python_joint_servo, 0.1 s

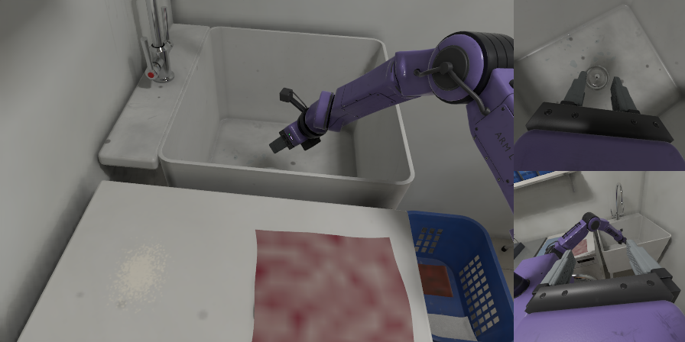R joints 110 69 115 123 139 53 -39, 345 -62 1212, 8 98 -18, 100 -8 -2, 94. L joints 117 19 -22 76 -25 -9 -126, 595 596 713, 39 45 -80, 76 -65 0, 46. Torso joints 597. Camera -191 597 1396, 70 6 -71, 11 -99 3
right.servo_j([1.919, 1.212, 2.001, 2.146, 2.419, 0.933, -0.676])
right.gripper.move(0.094)
left.servo_j([2.048, 0.333, -0.392, 1.326, -0.435, -0.153, -2.204])
left.gripper.move(0.046)
torso.move(0.597)

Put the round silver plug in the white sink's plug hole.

right.servo_j([1.919, 1.212, 2.001, 2.146, 2.418, 0.934, -0.675])
left.servo_j([2.308, 0.407, -0.335, 1.395, -0.389, -0.455, -2.242])
